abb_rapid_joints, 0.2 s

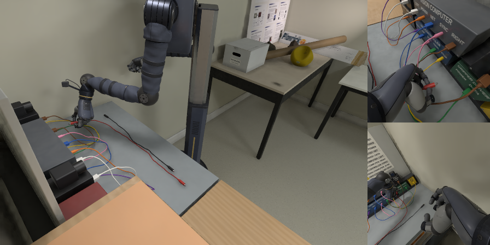R joints -42 4 11 125 73 -54 -9, 281 -122 223, 3 85 -53, 100 -4 0, 15, tips 17 25 106, 18 68 107, 6 44 74, -10 40 66, -21 39 59. L joints 5 7 -13 91 -24 -94 153, 478 291 112, 57 7 -82, 57 -75 34, 1, tips 18 -34 106, 18 -57 108, 7 -44 67, -10 -41 60, -21 -40 54. Torso joints 882. Base. Camera -91 1106 786, 4 -81 -59, -99 -9 6
T_ROB_R: MoveAbsJ [-41.7,3.9,11.0,125.2,73.0,-54.2,-8.8], vmax, fine, tool0;
T_ROB_R: g_MoveTo 15.3;
T_ROB_R: Set_thumb [17.4,25.4,106.2];
T_ROB_R: Set_index [17.6,67.8,107.4];
T_ROB_R: Set_middle [6.3,43.6,74.0];
T_ROB_R: Set_ring [-9.8,40.2,65.8];
T_ROB_R: Set_little [-21.0,39.4,59.1];
T_ROB_L: MoveAbsJ [4.5,6.8,-13.5,91.3,-23.8,-94.0,153.3], vmax, fine, tool0;
T_ROB_L: g_MoveTo 1.1;
T_ROB_L: Set_thumb [17.7,-34.3,105.8];
T_ROB_L: Set_index [18.5,-56.8,107.8];
T_ROB_L: Set_middle [6.7,-43.9,67.2];
T_ROB_L: Set_ring [-9.8,-40.9,59.7];
T_ROB_L: Set_little [-21.2,-40.1,53.9];
Set_torso [881.8];
Set_base [0.0,0.0,0.0];

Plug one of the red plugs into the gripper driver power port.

T_ROB_R: g_MoveTo 14.8;
T_ROB_R: Set_thumb [18.0,25.4,106.6];
T_ROB_R: Set_middle [6.3,43.5,73.3];
T_ROB_R: Set_ring [-9.8,40.1,65.8];
T_ROB_R: Set_little [-21.5,39.4,58.5];
T_ROB_L: MoveAbsJ [5.5,6.3,-9.9,87.5,-22.5,-91.1,156.3], vmax, fine, tool0;
T_ROB_L: g_MoveTo 0.0;
T_ROB_L: Set_thumb [17.7,-35.3,104.9];
T_ROB_L: Set_index [19.7,-53.4,106.2];
T_ROB_L: Set_middle [6.7,-44.0,67.4];
T_ROB_L: Set_ring [-10.0,-40.2,59.1];
T_ROB_L: Set_little [-20.9,-40.1,54.0];
